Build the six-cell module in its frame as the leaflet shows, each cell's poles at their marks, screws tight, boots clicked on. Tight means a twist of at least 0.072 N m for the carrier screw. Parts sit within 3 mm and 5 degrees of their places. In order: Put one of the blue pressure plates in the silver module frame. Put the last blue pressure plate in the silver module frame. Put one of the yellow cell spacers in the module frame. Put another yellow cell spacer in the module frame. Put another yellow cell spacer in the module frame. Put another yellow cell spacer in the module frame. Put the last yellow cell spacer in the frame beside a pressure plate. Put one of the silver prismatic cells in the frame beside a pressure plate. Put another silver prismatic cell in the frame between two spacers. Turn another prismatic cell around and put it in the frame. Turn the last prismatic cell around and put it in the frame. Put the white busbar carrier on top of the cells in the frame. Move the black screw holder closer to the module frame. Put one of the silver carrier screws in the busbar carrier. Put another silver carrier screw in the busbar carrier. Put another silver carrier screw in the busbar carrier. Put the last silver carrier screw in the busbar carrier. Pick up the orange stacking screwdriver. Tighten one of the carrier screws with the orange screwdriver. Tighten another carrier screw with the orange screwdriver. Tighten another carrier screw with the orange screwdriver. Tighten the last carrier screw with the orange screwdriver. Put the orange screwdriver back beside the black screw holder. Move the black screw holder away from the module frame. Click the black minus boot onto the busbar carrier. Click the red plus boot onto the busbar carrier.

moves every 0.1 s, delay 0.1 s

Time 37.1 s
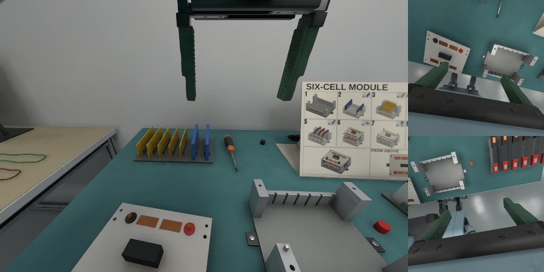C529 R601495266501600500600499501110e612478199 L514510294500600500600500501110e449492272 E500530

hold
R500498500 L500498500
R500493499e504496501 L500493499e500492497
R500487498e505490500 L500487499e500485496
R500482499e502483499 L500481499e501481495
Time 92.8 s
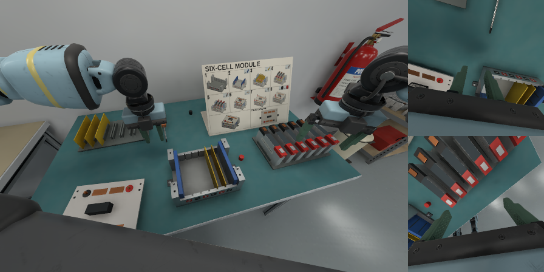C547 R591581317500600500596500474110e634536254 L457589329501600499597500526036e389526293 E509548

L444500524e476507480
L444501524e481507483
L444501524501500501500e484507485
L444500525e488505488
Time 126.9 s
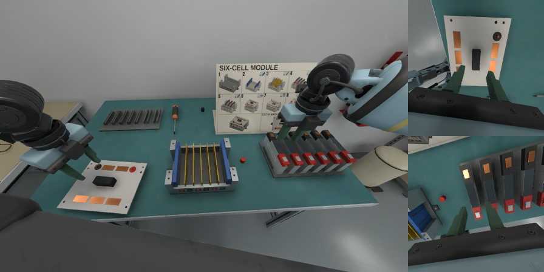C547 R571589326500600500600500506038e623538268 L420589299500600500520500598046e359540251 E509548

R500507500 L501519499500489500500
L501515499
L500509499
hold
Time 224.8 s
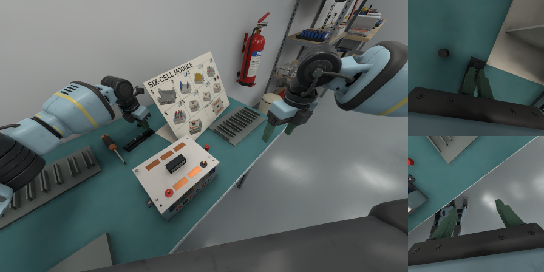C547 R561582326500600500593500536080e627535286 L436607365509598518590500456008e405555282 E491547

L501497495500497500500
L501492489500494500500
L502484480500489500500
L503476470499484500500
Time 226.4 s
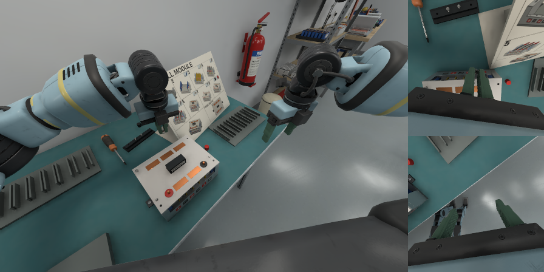C547 R561582326500600500593500536080e627535286 L470583335489598515585501552008e411545286 E491547

L534506502501487500500e534497509
L523508502501491500500
L512511501
L504513500
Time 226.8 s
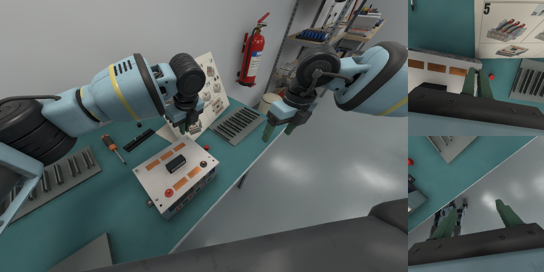C547 R561582326500600500593500536080e627536287 L486586337486598514572500569008e427542291 E491547

L500508500500500499500
hold
hold
hold
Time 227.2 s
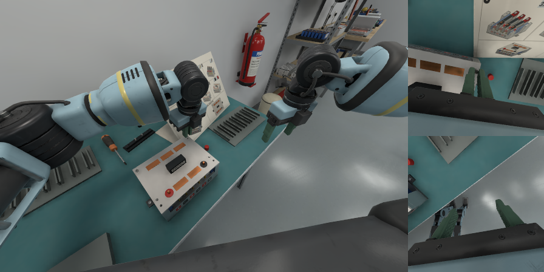C547 R561582326500600500593500536080e627536287 L487589337487598514572500570008e428545291 E491547

L500502499500499501500
L500504499
L500504499
L500504499
L500506500
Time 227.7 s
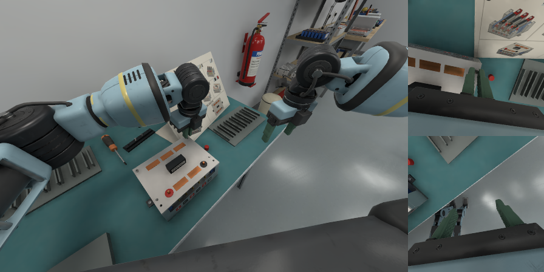C547 R561582326500600500593500536080e627536287 L487590337485598514571500570008e428545291 E491547

L500507500
L500510500
L500512500
L499511501
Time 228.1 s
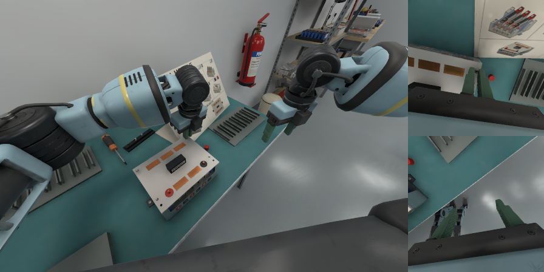C546 R561582327500600501593500536080e627536287 L487591337486598515571500570008e428546291 E491547

hold
hold
hold
L499502501500500500510
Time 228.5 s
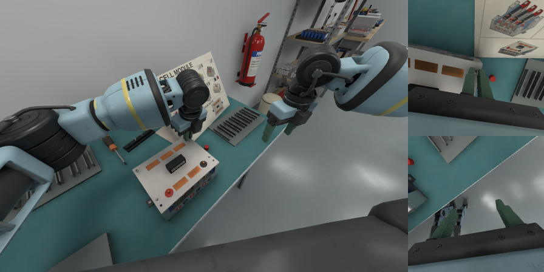C547 R561582326500600500593500536080e627536287 L487594336486598514571500570008e428547291 E491547

L499502501500500500509
hold
hold
L500499501
L500494501
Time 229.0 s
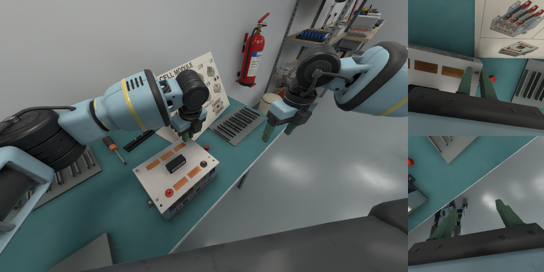C547 R561582326500600500593500536080e627536287 L487594337486598514571500570018e428547291 E491547

L499486500
L493482499499501500500
L485483498499503499500
L471489496498506499500e470493493
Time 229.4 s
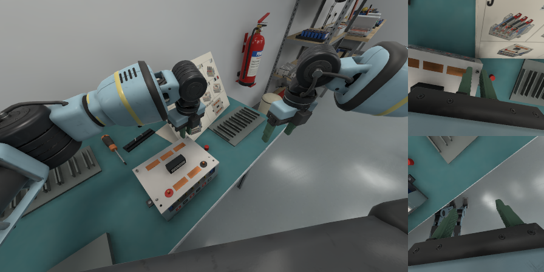C547 R561582326500600500593500536080e627536287 L485588336486598514572501569017e427545291 E491547

L457494494497508499500
L446496492496510498500
L440497492496512497500
L442500495496513497500
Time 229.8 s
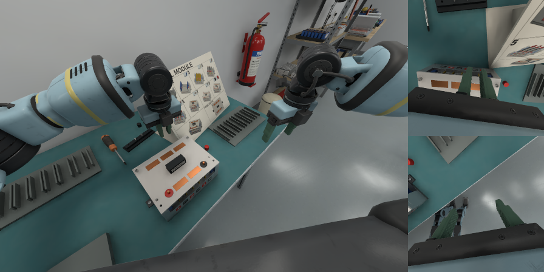C547 R561582326500600500593500536080e627535286 L465585333491599511581501559017e410544285 E491547

L447503500496513498500e463501478
L456511512496513498500e478502486
L465520524496513499500
L473528532496513499500
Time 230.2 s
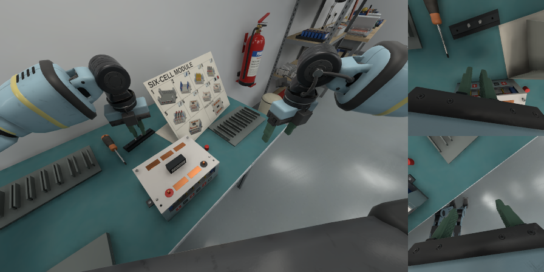C547 R561582326500600500593500536080e627535287 L443588336496600507591500541017e394545276 E491547

L479531537496512499500
L482531537496512499500
L484528534497511499500
L488520524499508500500
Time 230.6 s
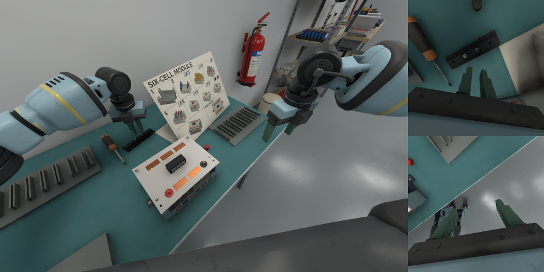C547 R561582326500600500593500536080e627535286 L434601351500600501597500523017e400550280 E491547

L493512515500505500500
L498506507
L500502502
hold
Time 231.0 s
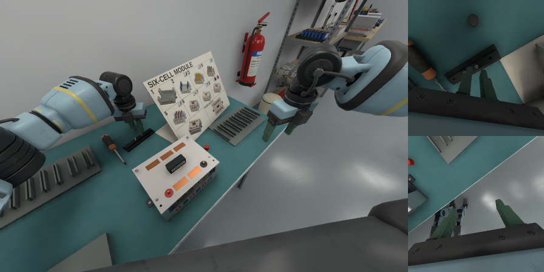C547 R561582326500600500593500536080e627535286 L431606357500600500599500517017e407552283 E491547

hold
L500505502
L500511503
L501514502
L500512501500501500483
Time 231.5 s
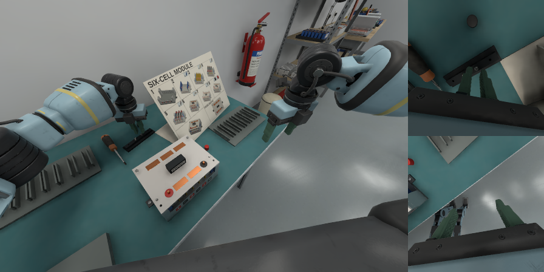C547 R561582326500600500593500536080e627535286 L431608358500600500599500517017e408553284 E491547

L500508500
hold
hold
L500501500
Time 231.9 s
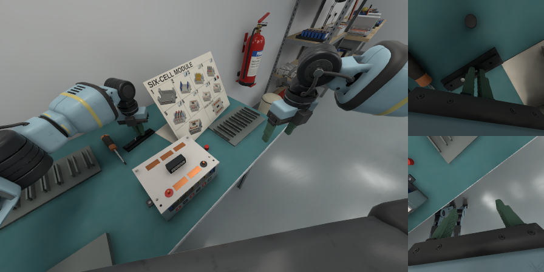C547 R561582326500600500593500536080e627535287 L431611358500600500599500516008e409555284 E491547

L500498500
L501494500
L501488498500499500500e497491500
L503484494500497500500
L506478486500495500500
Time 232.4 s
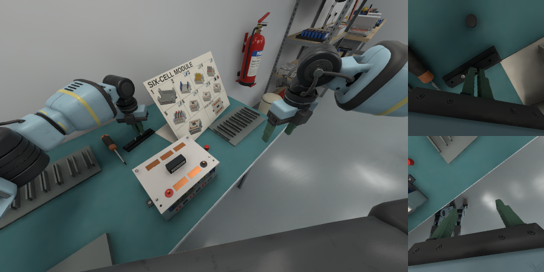C547 R561582326500600500593500536080e627536286 L431608357500600500598500517008e408553284 E491547

L510474477499492500500
L514466468499489500500
L518460462500487500500
L522460461500487500500e482485489
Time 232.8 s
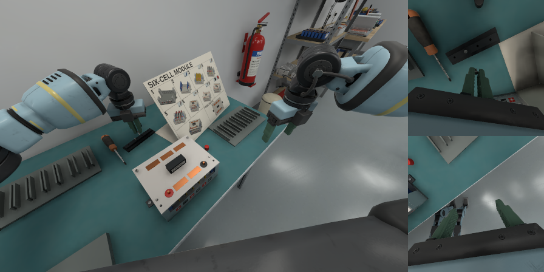C547 R561582326500600500593500536080e627535286 L437592344499600501594500533008e397548278 E491547

L526465463499487499500e490484494
L534475469499488499500
L544486474499490500500
L554495478499491500500
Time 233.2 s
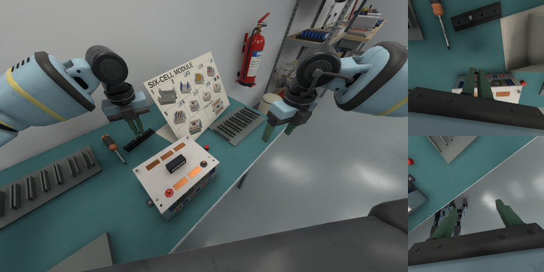C547 R561582326500600500593500536080e627536287 L449582331500600501588500548008e395543277 E491547

L559502481499492500500
L560505482500493500500e535500518
L560505483500493500500e538499517
L561504483500492499500e541500515
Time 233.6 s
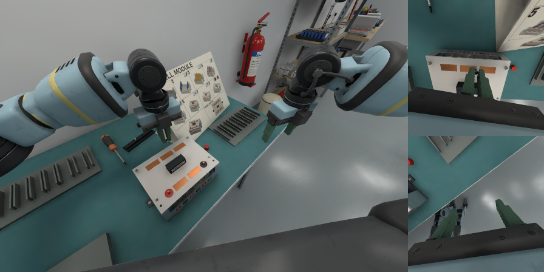C547 R561582326500600500593500536080e627535286 L475582323499600500582501558008e408543284 E491547

L560504482500492499500
L557504483500493500500
L551505485500493500500
L540506489501495499500
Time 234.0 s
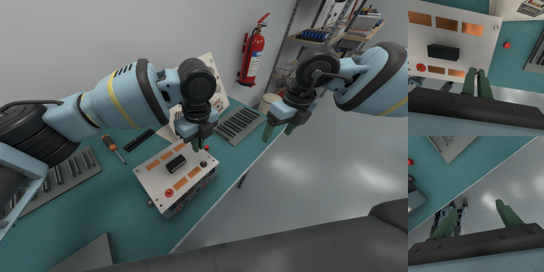C547 R561582326500600500593500536080e627536287 L501585316499600499574501567008e427544291 E491547

L527509492501497499500
L513511496
L504513499
L500509500
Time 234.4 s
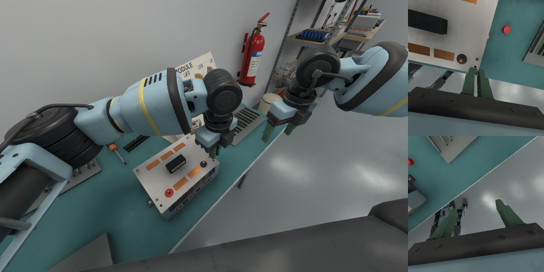C547 R561582326500600500593500536080e627536287 L511589313500600500571500570008e437546292 E491547

hold
hold
L499501499
L498502499
L498502500
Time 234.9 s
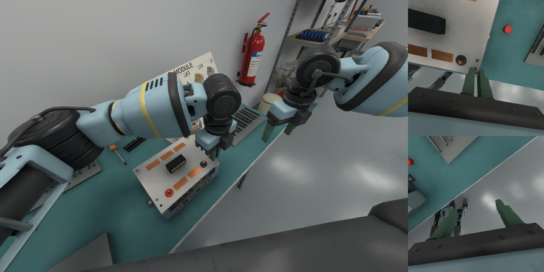C547 R561582326500600500593500536080e627536287 L511591313500600500571500570008e437548292 E491547

L499503500
L499505500
L500506500
L500506500
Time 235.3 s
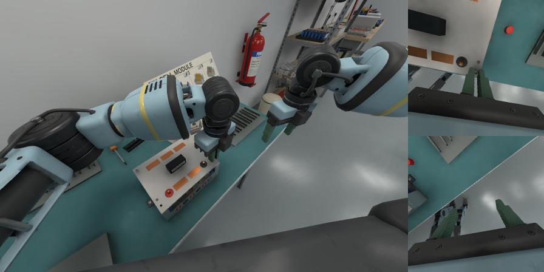C547 R561582326500600500593500536080e627536287 L510592312500600500571500570008e436548292 E491547

L500507500
L500508500e499500500
hold
hold
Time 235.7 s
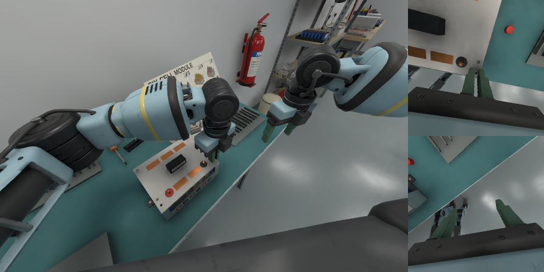C546 R561582327500600500593500536080e627536287 L511592313500600500571500570008e436548292 E491547

L499504501
L499500501
L499496501
L499493501
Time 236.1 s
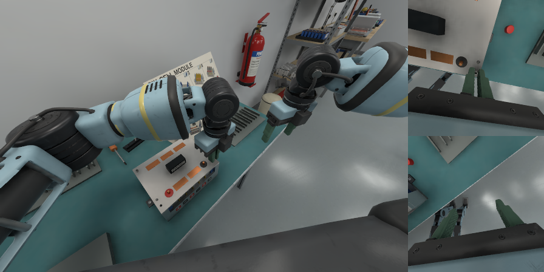C547 R561582326500600500593500536080e627536287 L510592312500600500571500570008e436548292 E491547

L499494500
hold
hold
hold
L501501500500499500500
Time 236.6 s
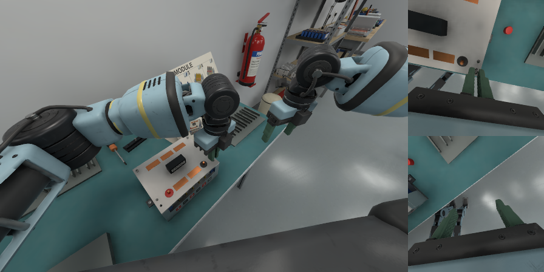C547 R561582326500600500593500536080e627536287 L510590312500600500571500570008e436547292 E491547

L501502500
L501503500
L501504500
L500506500
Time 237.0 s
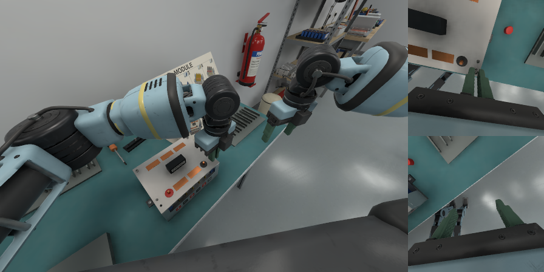C547 R561582326500600500593500536080e627536287 L510591313500600500571500571008e437547292 E491547

L500507500
L500506500
L500504500
L500503501
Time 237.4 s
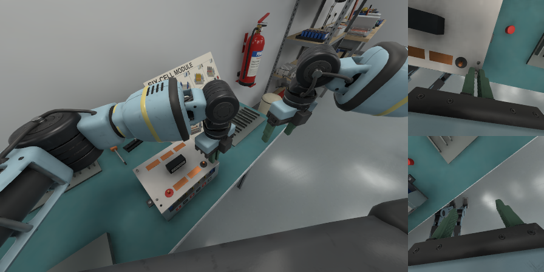C547 R561582327500600500593500536080e627536287 L511593312500600500571500571008e437549292 E491547

hold
hold
L500503501500500500510
L500503501500500500509
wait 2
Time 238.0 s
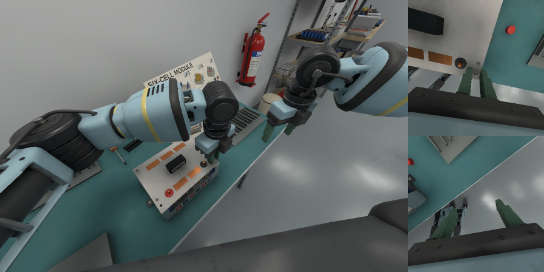C547 R561582326500600500593500536080e627536287 L511594313500600500571500571017e437549292 E491547

L500496499
L500490499
L497485501
L492482503
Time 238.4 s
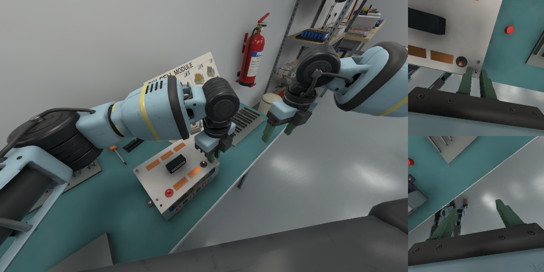C547 R561582326500600500593500536080e627536287 L510591312500600500571500571017e437548292 E491547

L481484505500501500500
L468492508500502500500
L455496511500502500500
L445497513499502500500e454498490
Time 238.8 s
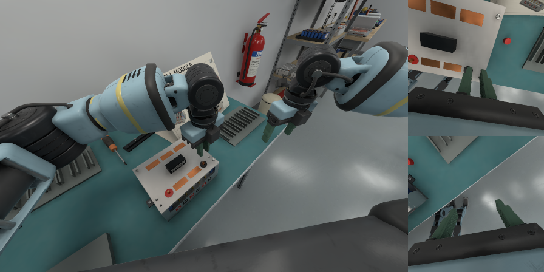C547 R561582326500600500593500536080e627536287 L500586315500600500572500569017e429545291 E491547

L441496514499503500500
L440496514
L441496514500502501500
L443497515500503501500
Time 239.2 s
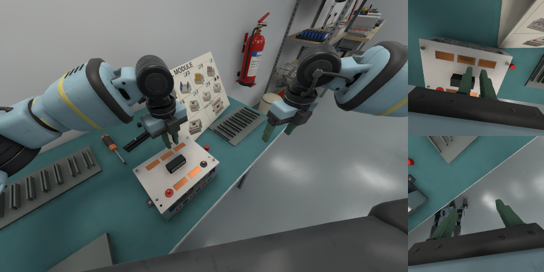C547 R561582326500600500593500536080e627535287 L474584321500600500574500567017e409545285 E491547

L445501517500503500500
L450507519500503500500e477500486
L456515523500503501500e484502489
L461523527500503501500e492507494
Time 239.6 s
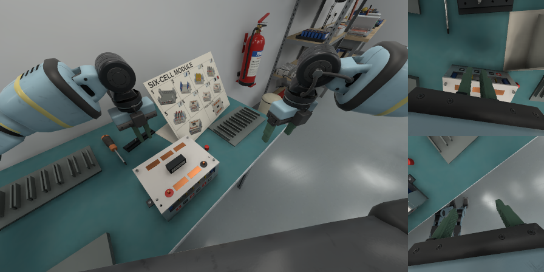C547 R561582326500600500593500536080e627536287 L450586329500600500578500563017e396545278 E491547

L466528529500503500500e498511498
L467529531500503500500e502510501
L469529530500503501500
L472527527501503501500
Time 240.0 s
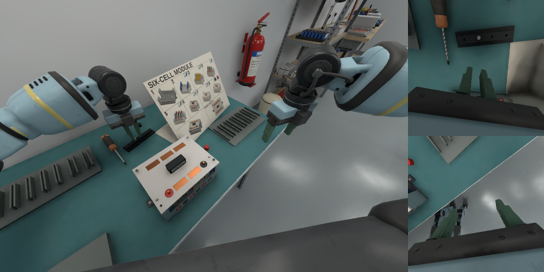C547 R561582326500600500593500536080e627535286 L435597342500600499580501559017e394549276 E491547

L478521522501502500500
L486515515
L493508509501501500500
hold
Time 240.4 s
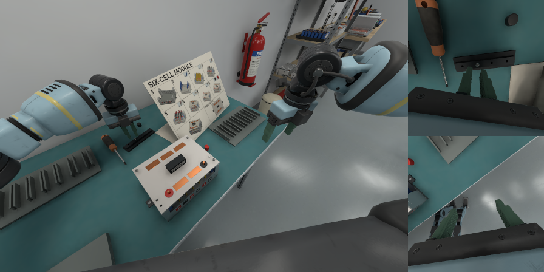C547 R561582326500600500593500536080e627535286 L426606350500600499582500557017e398552278 E491547

hold
hold
hold
L500506502
L499512503
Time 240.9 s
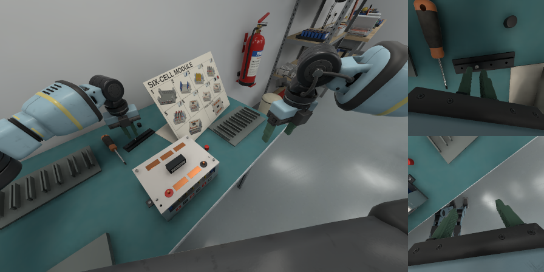C547 R561582326500600500593500536080e627535286 L426606351500600500582500557017e398553278 E491547

L499514502
L500513501500500501483
hold
L500502500
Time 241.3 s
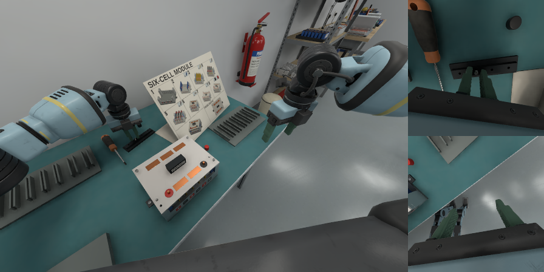C547 R561582326500600500593500536080e627535286 L426611351500600500582500557013e399555279 E491547

L500501500
L500500500
L500497500
L500492500
L502487498
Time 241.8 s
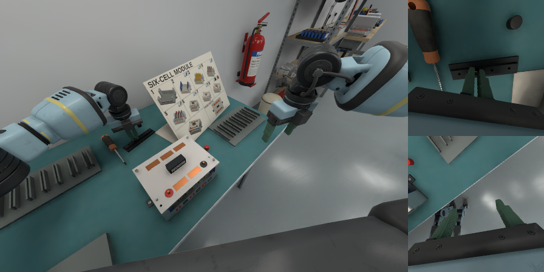C547 R561582326500600500593500536080e627535286 L426611351499600500582501557008e399555279 E491547

L504485494500499500500
L509481485500498500500
L515477476500498499500e484489491
L521470467499497499500
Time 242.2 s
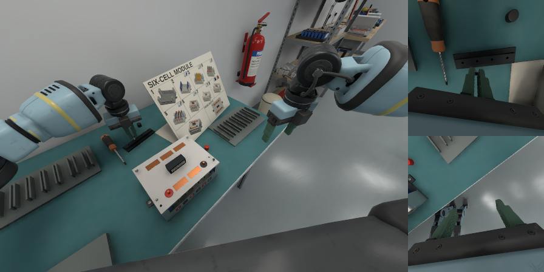C547 R561582326500600500593500536080e627535286 L430602345499600501581500559008e395551276 E491547

L525465460499496500500
L527466457499496500500
L528469456499496499500
L530478453499497499500e493491495
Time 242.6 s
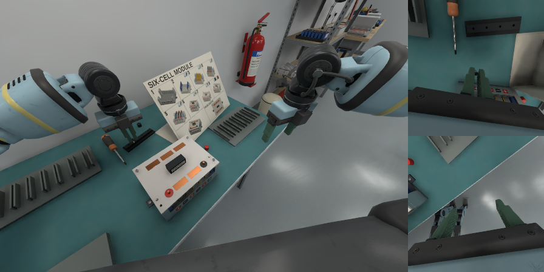C547 R561582326500600500593500536080e627536287 L440589329499600501578500563008e390548273 E491547

L533487451499497500500e496493497
L535494449499497500500
L536499447499497500500
L536502447498497500500
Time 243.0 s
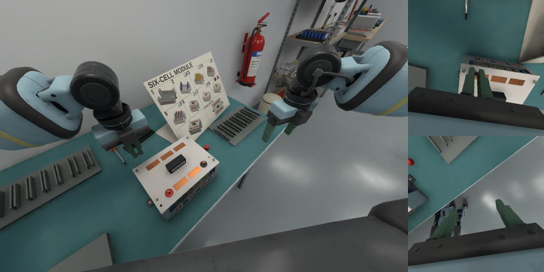C547 R561582326500600500593500536080e627535287 L454584308499600501575500566008e388545271 E491547

L536501448499497499500
L534501451499497499500e515495512
L531502455e517484513
L524504466499499500500e517486512
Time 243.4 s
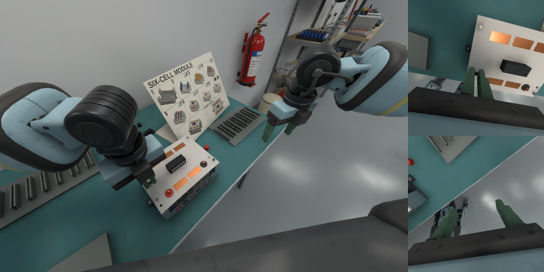C547 R561582326500600500593500536080e627535287 L471585284499600500572500569008e395543277 E491547

L517507476499499500500
L509511487
L503513496
L500509499
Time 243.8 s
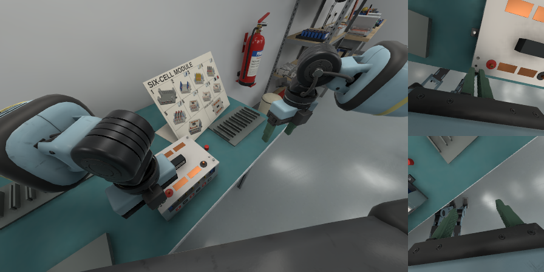C547 R561582326500600500593500536080e627535286 L475588277499600500571501570008e399542279 E491547

L500503500
hold
hold
L499501501503499502500
L498502501505499503500
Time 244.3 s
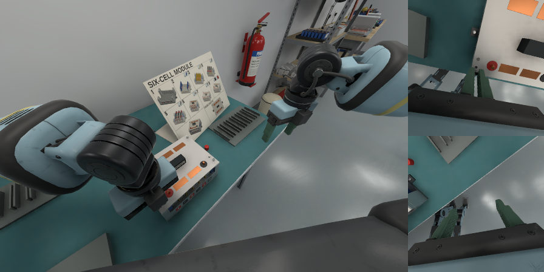C547 R561582326500600500593500536080e627535286 L475590277499600499571501570008e399544279 E491547

L498501501505500503500
L499501501504500503500
L500504500502500502500
L500507500501500501500
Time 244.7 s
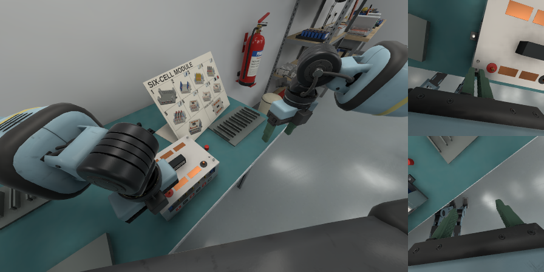C547 R561582326500600500593500536080e627535287 L475591278495600506571499571008e401543281 E491547

L499508500
L499509500
L500509499
hold
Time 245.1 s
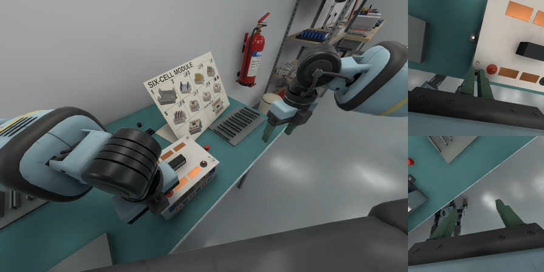C547 R561582326500600500593500536080e627535287 L474592278494599508571499571008e401543281 E491547

L501507498
hold
L501506498
L501502498
